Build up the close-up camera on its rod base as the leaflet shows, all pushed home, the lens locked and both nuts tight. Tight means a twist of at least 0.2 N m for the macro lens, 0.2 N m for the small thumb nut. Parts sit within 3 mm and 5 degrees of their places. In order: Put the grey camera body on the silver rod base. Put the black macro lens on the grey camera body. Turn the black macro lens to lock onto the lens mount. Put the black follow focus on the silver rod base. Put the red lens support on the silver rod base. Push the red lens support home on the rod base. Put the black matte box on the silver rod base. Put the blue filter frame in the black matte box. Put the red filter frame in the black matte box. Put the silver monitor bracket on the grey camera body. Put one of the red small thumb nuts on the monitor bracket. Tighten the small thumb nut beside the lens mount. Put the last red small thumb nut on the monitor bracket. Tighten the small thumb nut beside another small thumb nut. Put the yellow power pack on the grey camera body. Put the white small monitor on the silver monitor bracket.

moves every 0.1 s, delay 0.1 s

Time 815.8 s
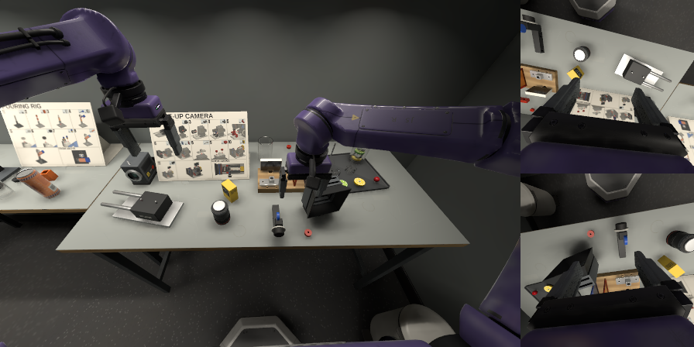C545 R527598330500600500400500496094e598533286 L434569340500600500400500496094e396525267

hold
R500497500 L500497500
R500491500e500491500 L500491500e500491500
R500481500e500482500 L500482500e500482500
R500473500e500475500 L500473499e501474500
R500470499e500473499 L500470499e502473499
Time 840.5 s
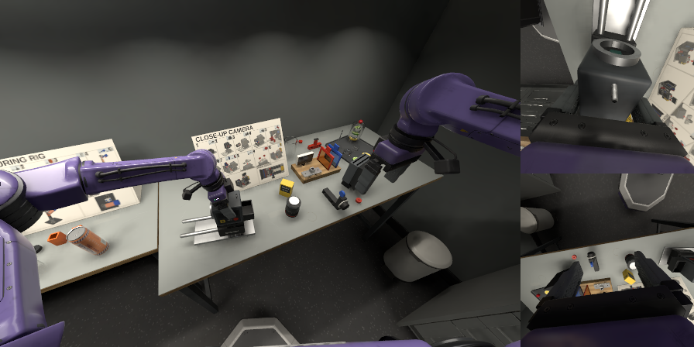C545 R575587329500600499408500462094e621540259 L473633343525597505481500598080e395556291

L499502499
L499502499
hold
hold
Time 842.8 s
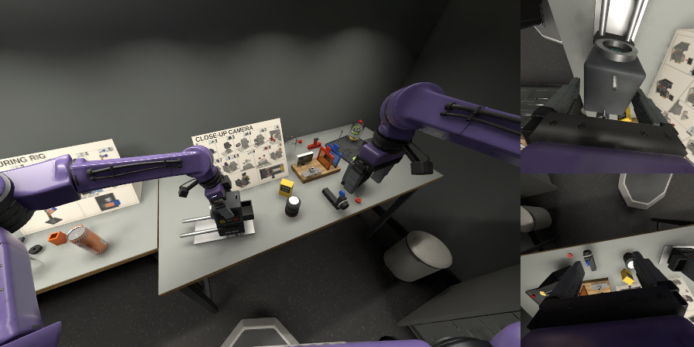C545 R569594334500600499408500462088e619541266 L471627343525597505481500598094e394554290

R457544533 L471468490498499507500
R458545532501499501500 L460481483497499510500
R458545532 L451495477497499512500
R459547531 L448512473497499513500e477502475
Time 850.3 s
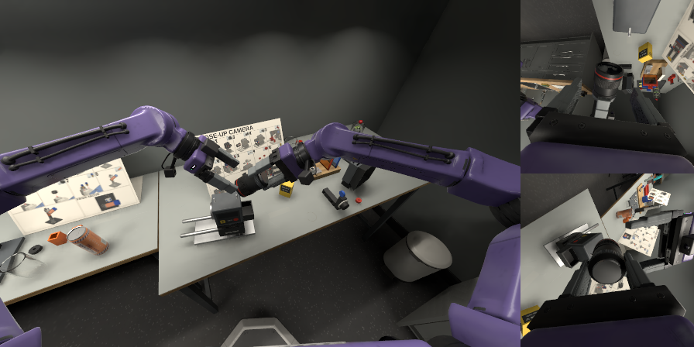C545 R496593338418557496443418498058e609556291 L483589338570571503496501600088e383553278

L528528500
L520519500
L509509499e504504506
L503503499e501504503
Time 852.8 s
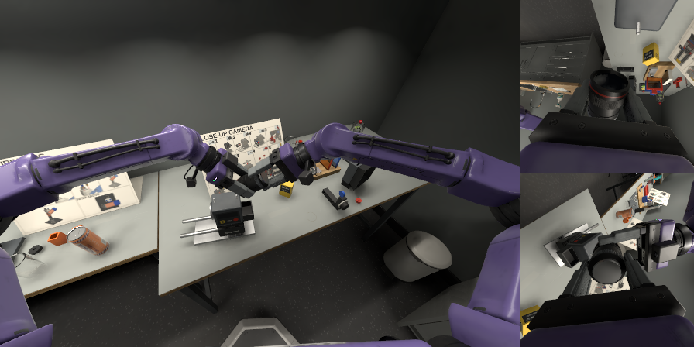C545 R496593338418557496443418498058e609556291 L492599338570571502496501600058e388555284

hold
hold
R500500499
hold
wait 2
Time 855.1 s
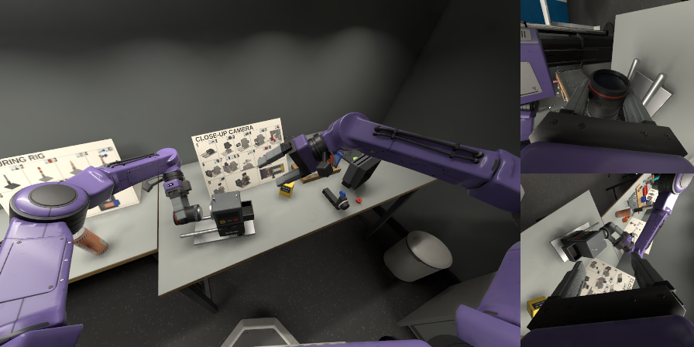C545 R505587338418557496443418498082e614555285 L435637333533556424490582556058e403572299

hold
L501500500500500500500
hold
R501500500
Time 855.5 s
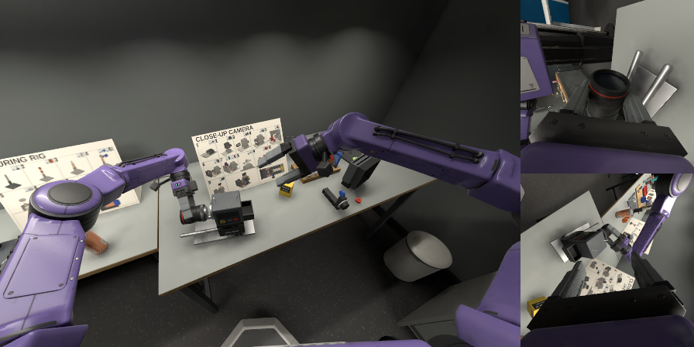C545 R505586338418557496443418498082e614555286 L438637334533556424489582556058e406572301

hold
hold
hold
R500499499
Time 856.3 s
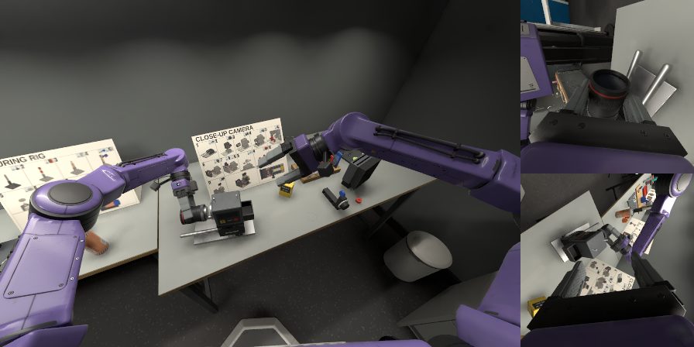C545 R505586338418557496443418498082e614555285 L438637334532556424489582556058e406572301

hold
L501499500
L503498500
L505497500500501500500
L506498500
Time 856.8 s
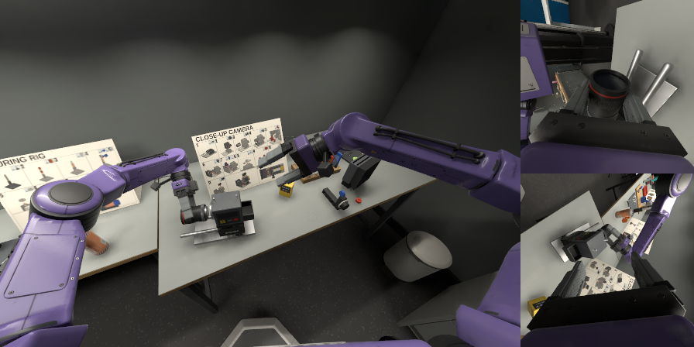C545 R505586338418557496443418498082e614555285 L439637334532556424489582556058e406572301

L505498501
L505499501
L504499501
L505499500
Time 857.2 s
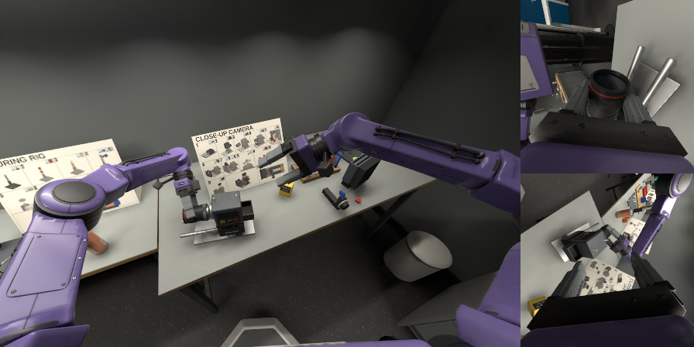C545 R505586338418557496443418498082e614555285 L441637335532556423489582556058e407572301

L504499500
L505499500
L504499501
L505499501
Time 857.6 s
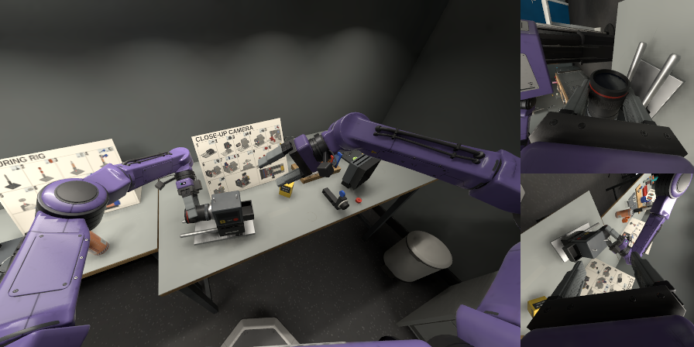C545 R505586338418557496443418498082e614555285 L442637335532556423489582556058e408572302

hold
hold
hold
hold
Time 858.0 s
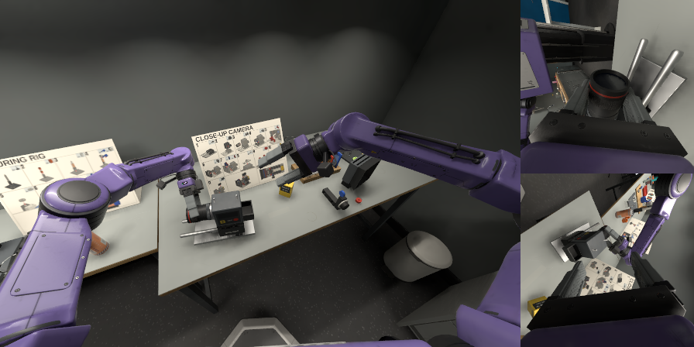C545 R505586338418557496443418498082e614555285 L443637335532556424489582556058e408572302

L501499499503500500500
L501500500508500501500
L501500500514500502500
L501500500518500503500
L500501501520500503500
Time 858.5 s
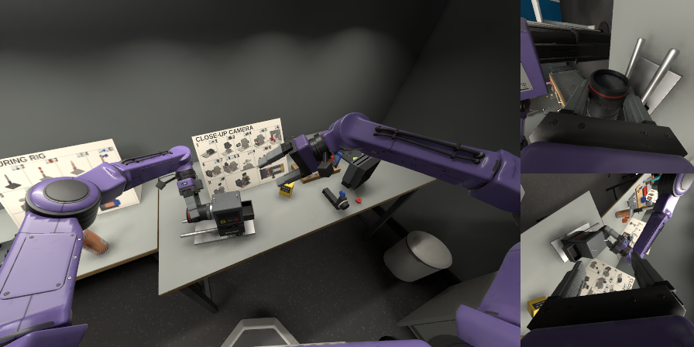C545 R505586338418557496443418498082e614555286 L444637335531563429488577563058e405569300

L500501501521500503500e472485480
L500501502521501503500
L500500502521501503500
L500500502521501503500
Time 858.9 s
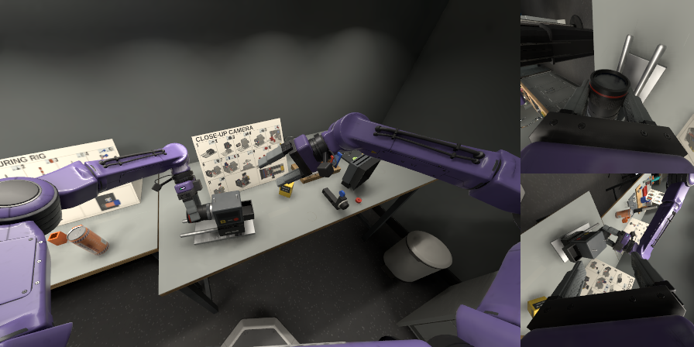C545 R505586338418557496443418498082e614555286 L443638336527581448483557581058e395563294

L500500502521501503500
L500500502521501503500e477496477
L500500502521501503500
L499500502521501503500
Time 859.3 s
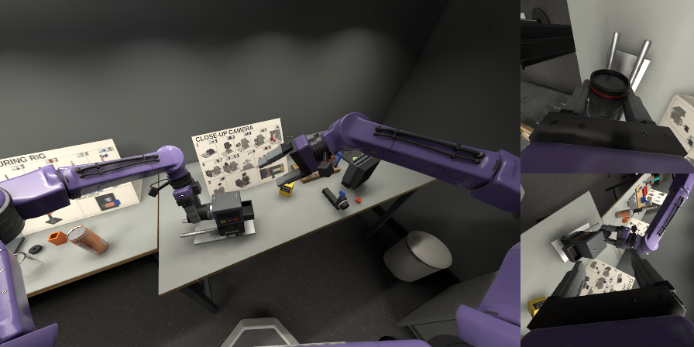C545 R505586338418557496443418498082e614555286 L443638337521594472481532593058e388559286

L499500502521501503500
L499500502521501503500
L499500502521500503500
L500499502519501502500
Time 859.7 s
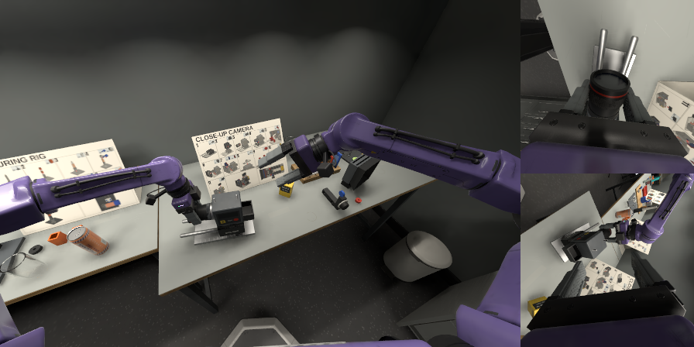C545 R505587338418557496443418498082e614555286 L443638337516599499481504598058e381558278

L500499501517501502500
L500499501511501501500
hold
hold
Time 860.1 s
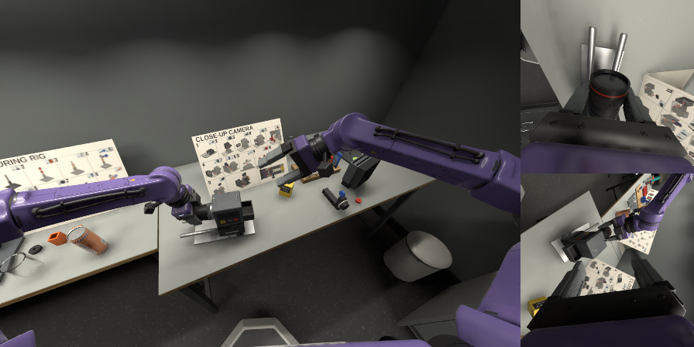C545 R505587338418557496443418498082e614555286 L443638338512597520481482597058e378558273

hold
L500499500504500500500
L500499500508500500500
L499499500510500501500
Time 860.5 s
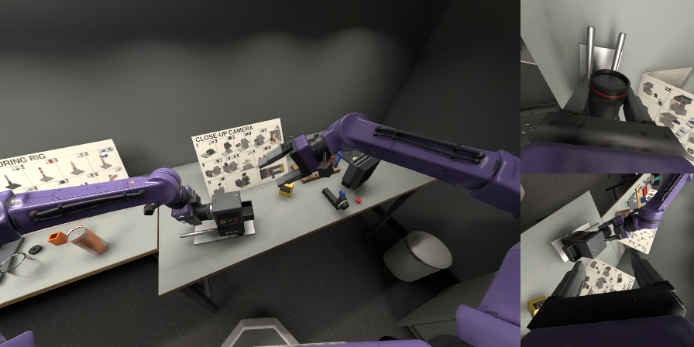C545 R505587338418557496443418498082e614555285 L443638338511597523482480596058e378558273

L500499500509501501500
L500499500506501500500
hold
hold
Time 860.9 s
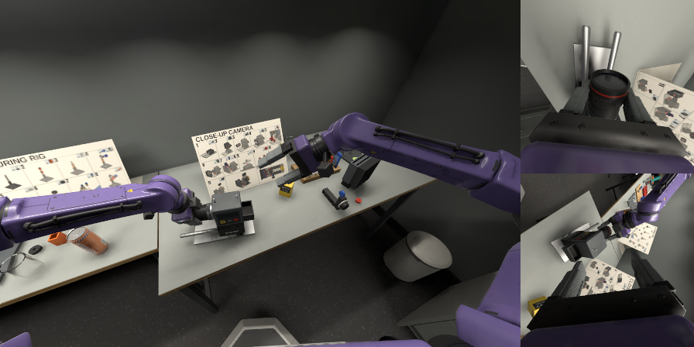C545 R505587338418557496443418498082e614555285 L443638338510594531482471594058e376559271

hold
L500499500503500500500
L500499500505500500500
hold
hold
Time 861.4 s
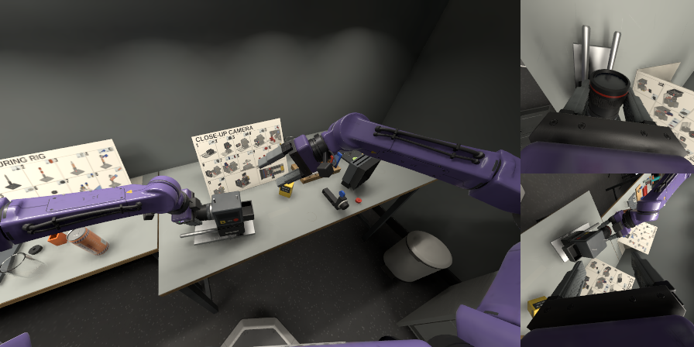C545 R505587338418557496443418498082e614555286 L443638338510594533482469593058e376559270

hold
hold
hold
L500500501503500500524
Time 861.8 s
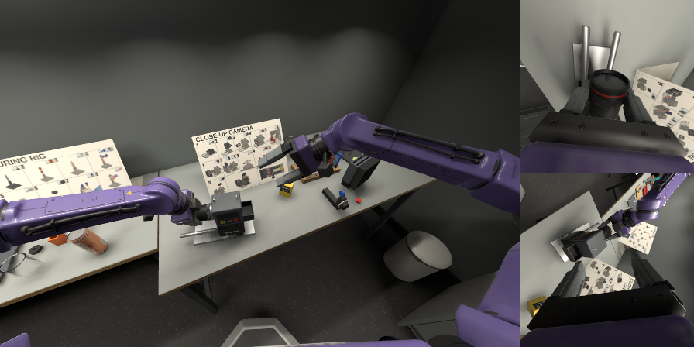C545 R505587338418557496443418498082e614555286 L443638338510594534482469593058e376559270

hold
hold
hold
hold
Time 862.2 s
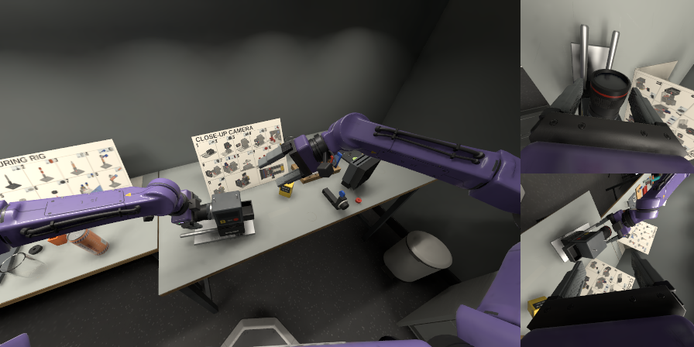C545 R505587338418557496443418498082e614555286 L443638338510593535482467593082e375559269

hold
R513507503502499496480 L499492497
R527516506503498492500 L498484494
R547527511505497486500e510506489 L497470489e492498483
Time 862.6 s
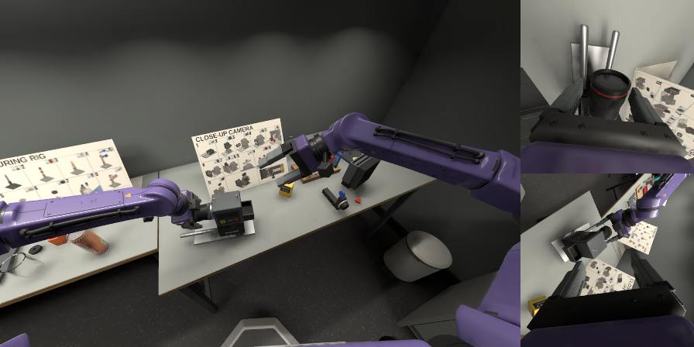C545 R506587338419558496442419497068e614555285 L443637338510593536482466592082e375559269

R561535514506496482500e511507488 L494461484498499500500e490498478
R571539516506495479500e511507488 L485460481492493500500e492496478
R573541517506494478500e509505490 L474467479484485500500e494494482
R573542518505494477500e507505492 L460488474477478501500
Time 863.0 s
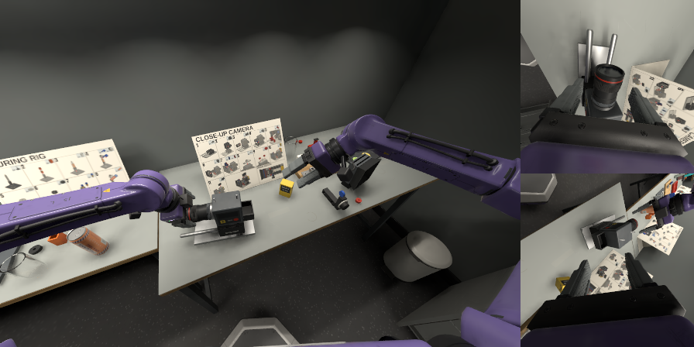C545 R525599343432573497428432489062e618558281 L440625333509594534480469593082e372559262

R572542518505494477500e504505496 L452506470474475502500
R572543518505493477500e504506496 L455517471477477502500
R572542517504493477500e502506499 L465517477483482503500
R572544516504492477500 L480511486490490502500
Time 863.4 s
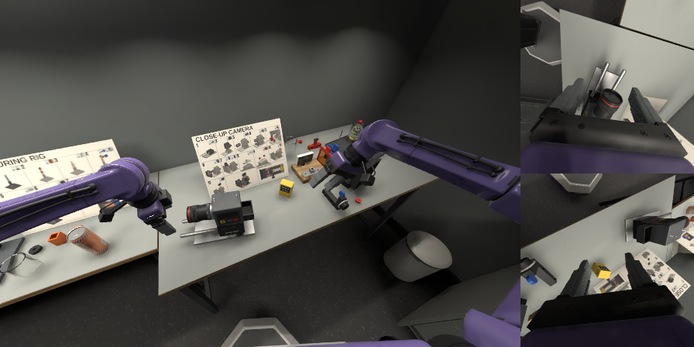C545 R552614349454589498413455479062e621560278 L425624323503600508454494589082e369560255

R572546516503493477500 L491505494
R569550516503492478500
R563551515503493478500
R548547511502493481500
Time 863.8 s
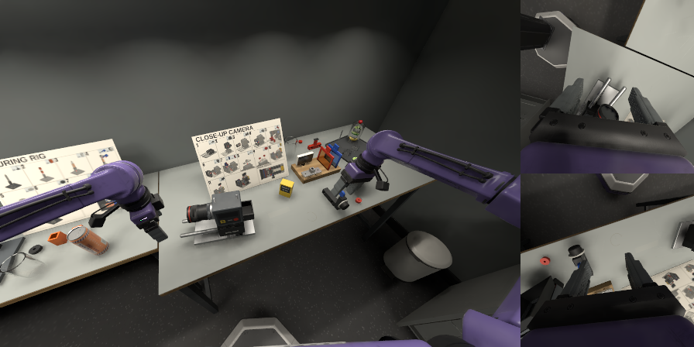C545 R577630355479598499407480469062e620562279 L420627320501600500447501585082e368562254

R532539507502495485500e495510511
R516524504501497491500e497507506
Re499505503
hold
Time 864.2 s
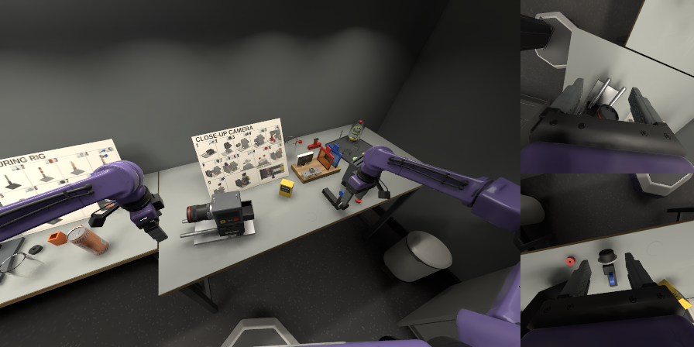C545 R591645358498600500407498462062e619565282 L420627320501600500447501585082e369561254

R500500500
hold
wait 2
R499500500
R499501501 L500500500
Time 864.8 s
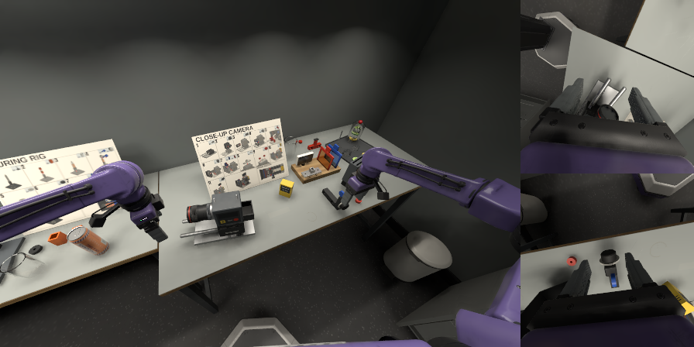C545 R591645358499600500407500462062e619566283 L420627320501600500447501585082e369561254

hold
hold
hold
R499508500500500499500 L500500500
R499517500
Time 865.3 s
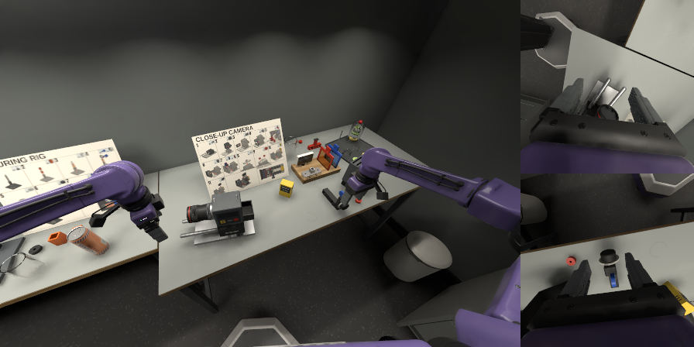C545 R591646359499600500407500462062e619566283 L420627320501600500447501585082e369561254

R499530500
R500536500
R500533500
R500523499
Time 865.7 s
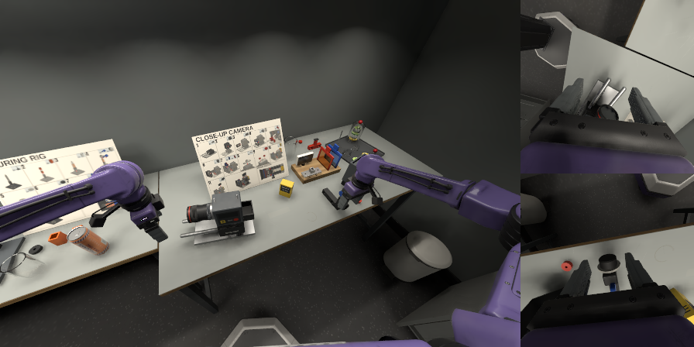C545 R591655359500600500407500462062e617568286 L420627320501600500447501585082e369561254

R500511500 L500500500
hold
R500500500
hold
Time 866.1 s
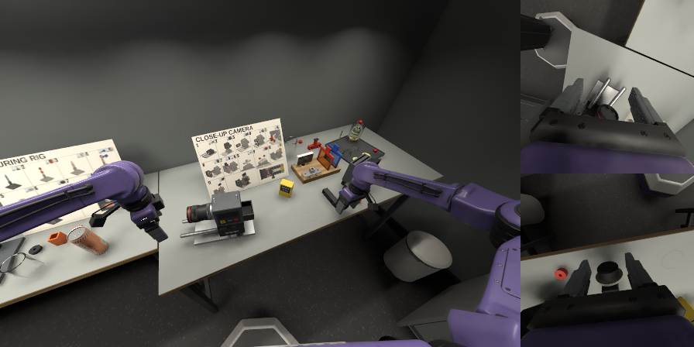C545 R591661359500600500407500462062e616570287 L420627320501600500447501585082e369561254

R500500500500500500460
R500500500500500500460
R500500500500500500460
R500500500500500500465
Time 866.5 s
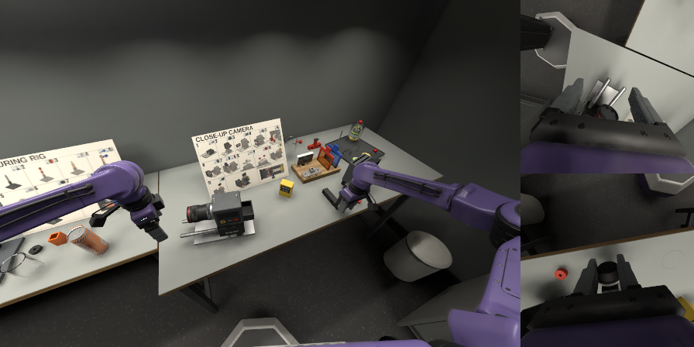C545 R591661359500600500407500462035e616570287 L420627320501600500447501585082e369561254

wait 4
R500490500
R500479500
R498462498e507491490
R496450495
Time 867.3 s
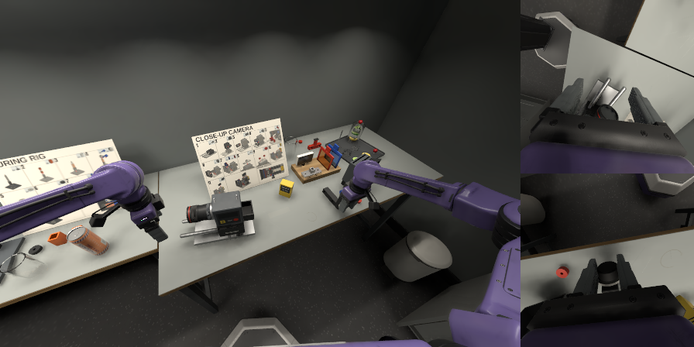C545 R591658358500600500407500462035e617569286 L420627320501600500447501585082e369561254

R494437490
R492430487
R490427484
R489427483e506482483
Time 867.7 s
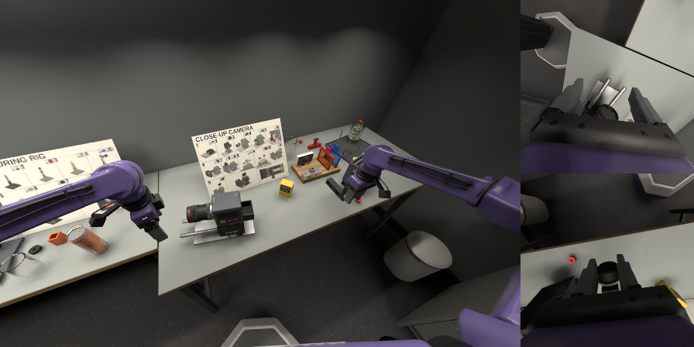C545 R589637356500600500407501462035e620563280 L420627320501600500447501585082e369561254

R488427482e504483485
R489429482
R490439484
R492453488
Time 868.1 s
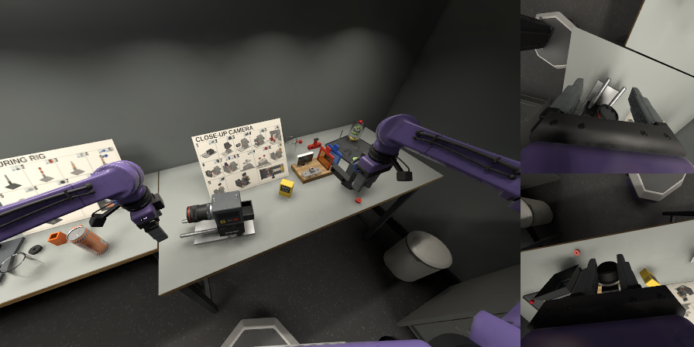C545 R585612349500600500407501462035e622556274 L420627320501600500447501585082e369561254

R495472493
hold
hold
hold
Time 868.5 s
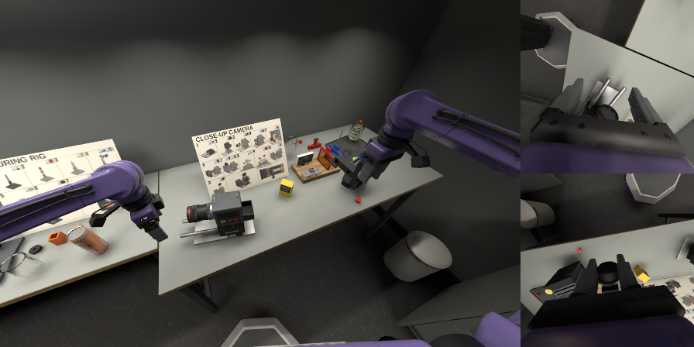C545 R583599346501600500407500462035e621552272 L420627320501600500447501585082e369561254

hold
hold
B500500506
B501500518
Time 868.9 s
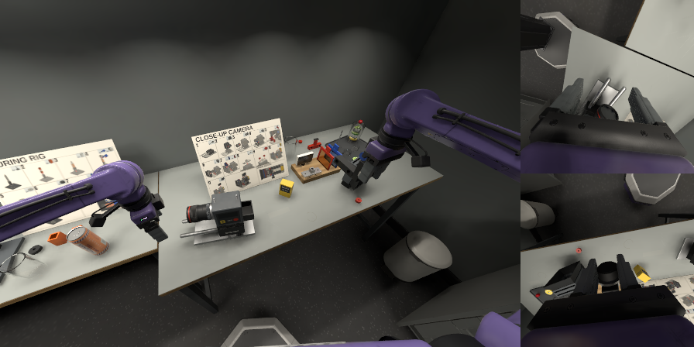C545 R583599346501600500407500462035e621552272 L420627320501600500447501585082e369561254

B501500532
R498499501 L498501500 B502500543
R497499501 L497501499 B502500554
R497498500501499500500 B503500563
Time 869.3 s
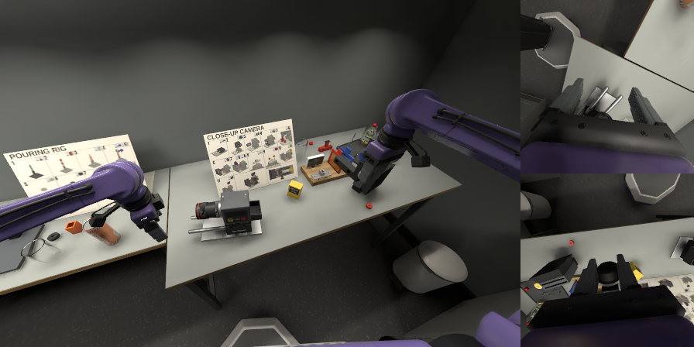C545 R583599346500600500407500462035e621552272 L420627320501600500447501585082e368561254

R498498500 B503500570
B503500574
R499499500 B503500578
L499499499500499501500 B503500579
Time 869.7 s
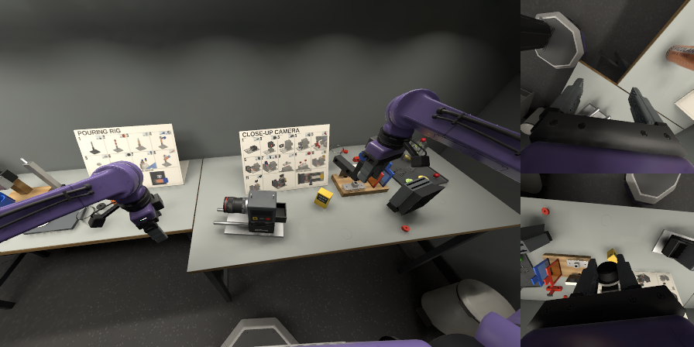C545 R583599347500600500408500461035e621552272 L420627320501600500447501585082e368562254

B503500577
B503500573
L501500499500500500500 B503500568
R501499499 B503500560
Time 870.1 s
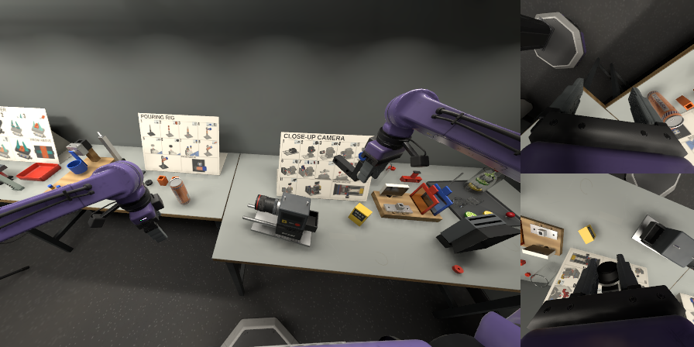C545 R583599347500600500408500461035e621551272 L420627320500600500446500584082e369561254

B503500550
B502500538
R501499499 B501500527
R502499499 L501499500 B500500514
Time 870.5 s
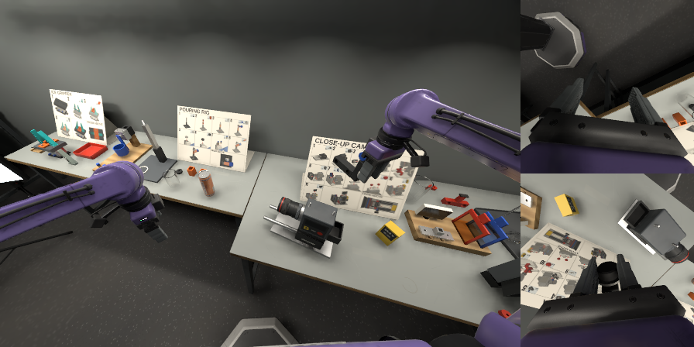C545 R583599347501600500408501461035e621551272 L420627320500600500446500584082e369561254

R502499498 L502499500500501500500
hold
hold
hold
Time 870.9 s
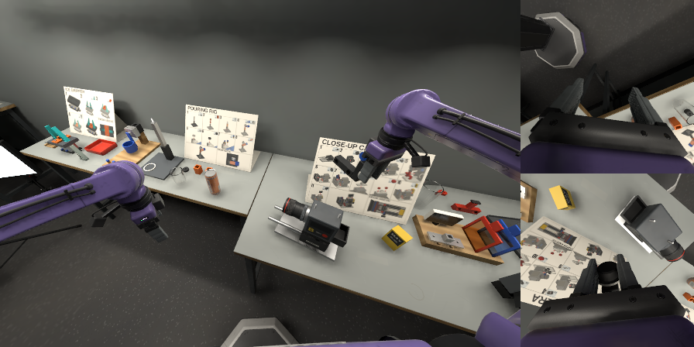C545 R583599346500600500408500461035e621552272 L420627320500600500447500585082e369561255

R499499500500501500500
hold
hold
hold
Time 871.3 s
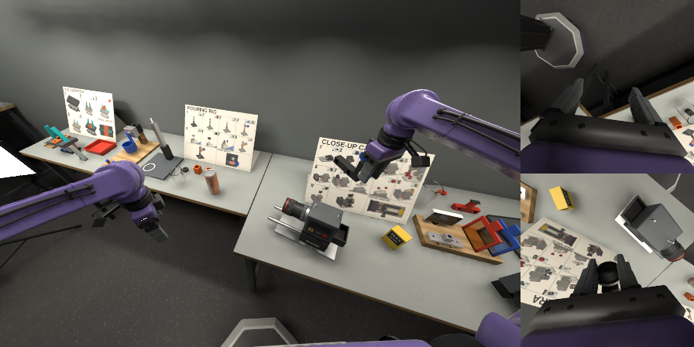C545 R583599346501600500407500462035e621552272 L420627320500600500447501585082e369561254

R488502500500502500500
R473506500500505500500
R453510502501509500500
R439512504501513500500e477485525
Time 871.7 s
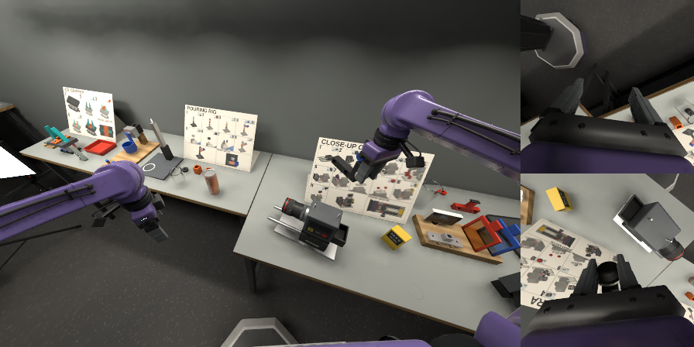C545 R579600346501600499407500464035e619550274 L420627320500600500447500585082e368561255

R431513506501515501500e469483531
R429514507501515501500e463484533
R429514508501515501500e458485533
R429515507501515501500e454488533
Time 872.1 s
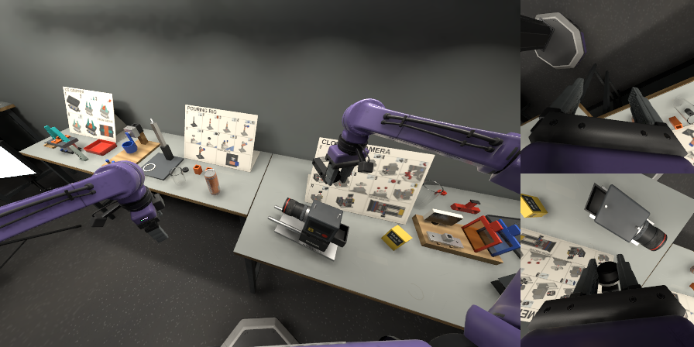C545 R557605348501600500402501481035e609544284 L420627320500600500447500585082e369561255

R429516507501516502500e452491532
R430519506501516502500e449495530
R431522505501516501500e448499527
R433527502501515501500e446503524
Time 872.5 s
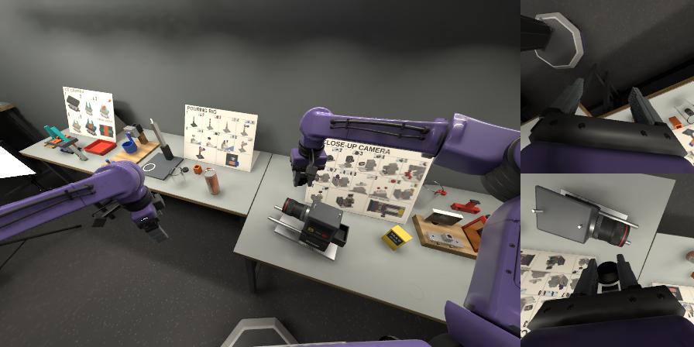C545 R531612351501600499400501500035e592540296 L420627320500600500447500585082e369561255

R435531499501515501500e447507521
R438536496501515501500e448511518
R443541491501516501500e451514516
R449547487501516501500e455517513
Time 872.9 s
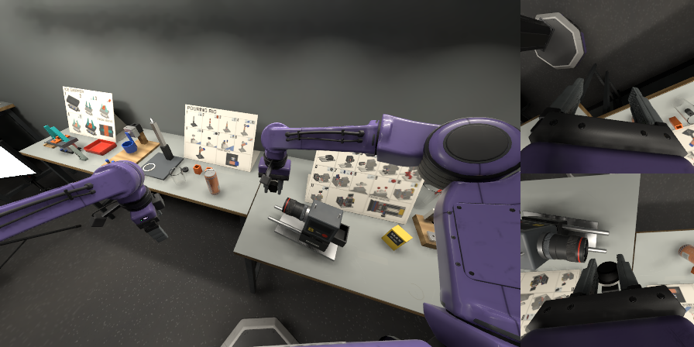C545 R508623351501600499402501519035e572542304 L420627320500600500447500585082e369561254

R458552480501516501500e461517509
R468554475501515501500e468516506
R485548472501514501500e481510503
R500536473501511501500e494503501
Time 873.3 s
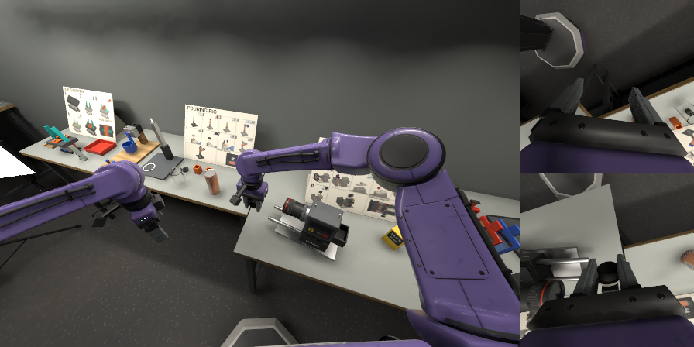C545 R491641345500600499408501538035e557549308 L420627320500600499447501585082e369561254

R512521479501507501500
R516508486
R512501493
hold
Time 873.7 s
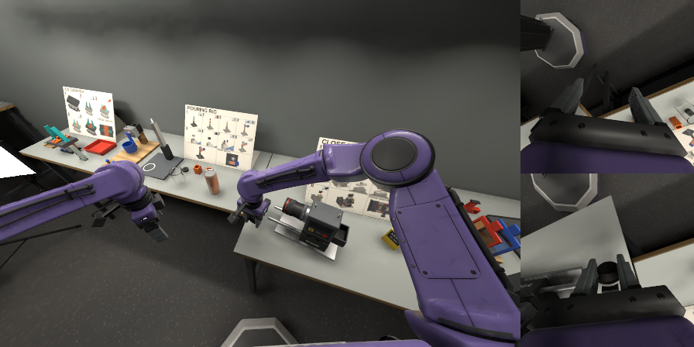C545 R493651337499600500412499547035e557549308 L420627320500600500447501585082e369561255

R501499499
hold
hold
R501499500501500499500
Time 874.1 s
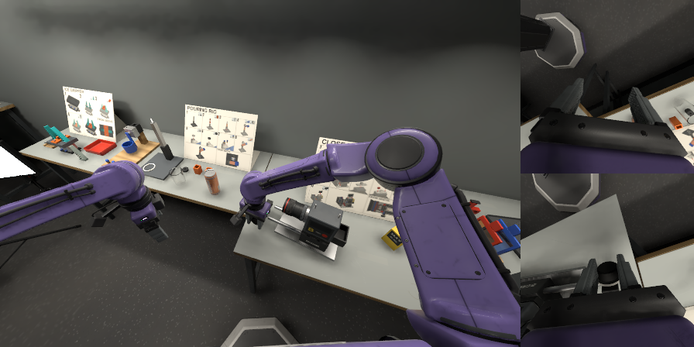C545 R494651336499600499412499547035e558548308 L420627320500600500447501585082e369561254

R502498499
R503497497500501498500
R504497496
R505498497
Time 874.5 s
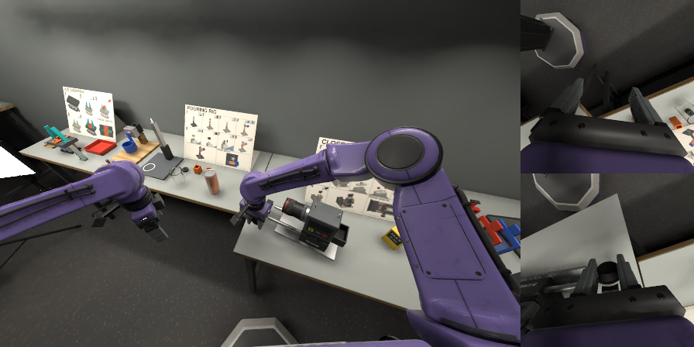C545 R495651335500600500412500548035e557547307 L420627320500600500447501585082e369561254

R505499498
R505500498
R505500497
R505499497
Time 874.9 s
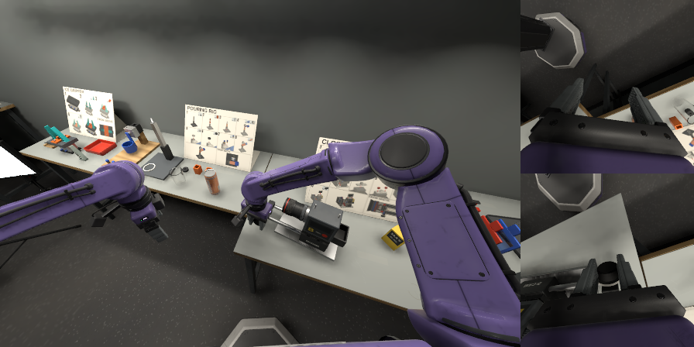C545 R496651334501600499412501548035e558547307 L420627320500600500447501585082e369561255

R506499497
R506499496
R501499499500500500500
R500499500500501499500
